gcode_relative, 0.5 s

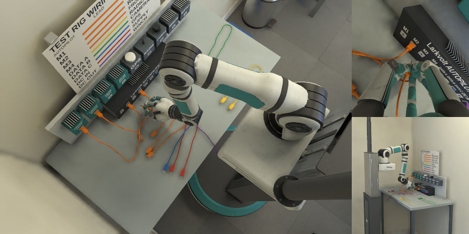R 527 162 907, 79 21 -57, 8 -97 -24, 6, tips 0 -9 142, 8 -2 142, 5 8 142, -4 14 144, -11 -11 144. Base. Camera 192 420 2126, 16 -24 -96, -79 -61 2

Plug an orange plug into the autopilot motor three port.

G91 G1 X17.9 Y-2.0 Z-2.0 A1.1 B-2.3 C-10.4 S0.0
M100 (index) 1.0 0.0 1.0
M100 (ring) 0.0 1.0 0.0
M100 (little) -1.0 0.0 0.0
